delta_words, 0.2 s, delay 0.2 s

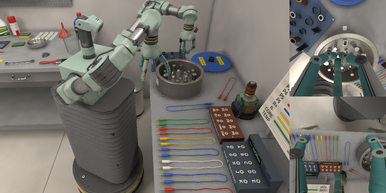R 15 544 853, 0 100 0, 45 0 89, 142, tips 0 -82 147, 71 41 147, -71 41 147. L 246 663 1277, -1 100 1, 97 1 -24, 5, tips 0 11 147, 9 -5 146, -9 -5 147. Base. Camera 1707, -2 63 78, 100 2 0

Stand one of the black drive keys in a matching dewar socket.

R right 0 tipaway 0 L right 19 down 48 near 31 tipaway 0t500500501i501499501m500500500 B500500500
